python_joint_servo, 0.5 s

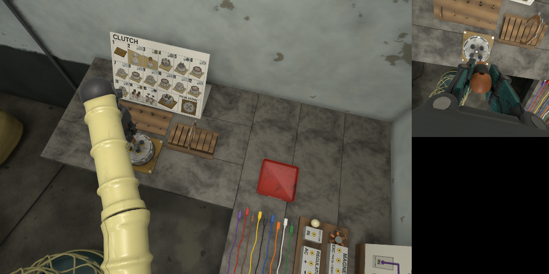R joints 134 35 57 91 -56 -85 -138, 771 -181 272, 1 -1 -100, 4 -100 1, 31. Torso joints 479. Base. Camera 543 -581 1071, 37 17 -91, 41 -91 0
arm.servo_j([2.339, 0.607, 0.987, 1.595, -0.980, -1.486, -2.403])
arm.gripper.move(0.031)
torso.move(0.479)
base.move(0.000, 0.000, 0.000)

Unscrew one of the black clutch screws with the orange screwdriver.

arm.servo_j([2.409, 0.550, 0.871, 1.575, -0.895, -1.443, -1.742])
arm.gripper.move(0.000)
